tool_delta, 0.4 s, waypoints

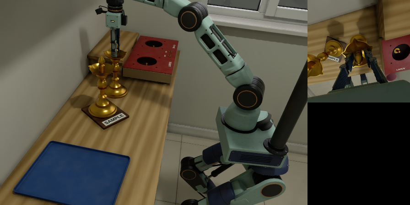R -136 510 1148, 1 100 1, 14 -1 99, 39. Base. Camera 739, 5 57 82, 100 -9 0

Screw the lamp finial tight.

R500500500500500500461 B500500500
